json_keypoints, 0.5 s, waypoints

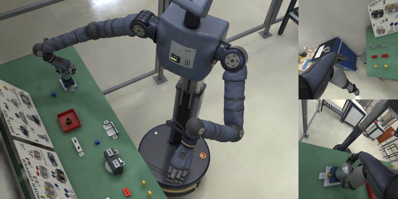R 226 -655 108, 0 0 -100, -51 86 0, 61, tips 15 9 124, 24 85 125, 6 85 125, -10 40 66, -21 39 60. L 555 199 304, 0 0 -100, -100 0 0, 96, tips 15 12 123, 21 -106 124, 4 -106 125, -13 -107 122, -28 -104 102. Base. Camera 1194 387 1658, -53 -27 -80, -48 88 2
{"right": {"points": [225.5, -654.8, 227.6, 246.0, -690.0, 107.7, 205.1, -620.5, 107.4], "thumb": [14.8, 9.1, 124.0], "index": [24.2, 84.6, 125.4], "middle": [6.3, 84.7, 125.1], "ring": [-10.1, 40.4, 66.2], "little": [-21.4, 38.8, 59.8]}, "left": {"points": [554.6, 198.8, 424.4, 496.6, 198.9, 304.4, 612.6, 198.9, 304.3], "thumb": [15.0, 12.0, 123.1], "index": [21.1, -105.7, 124.2], "middle": [4.0, -106.2, 125.3], "ring": [-12.6, -106.9, 121.5], "little": [-28.2, -104.4, 102.2]}, "base": [0.0, 0.0, 0.000]}

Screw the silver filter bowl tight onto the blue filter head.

{"right": {"points": [224.8, -655.3, 228.4, 240.5, -682.4, 108.5, 209.5, -629.5, 108.2], "thumb": [14.8, 20.7, 124.0], "index": [24.2, 74.0, 125.4], "middle": [6.3, 74.2, 125.1], "ring": [-10.1, 40.5, 66.2], "little": [-21.1, 38.8, 59.8]}, "left": {"points": [554.1, 198.8, 424.5, 496.1, 198.8, 304.5, 612.1, 198.8, 304.5]}}
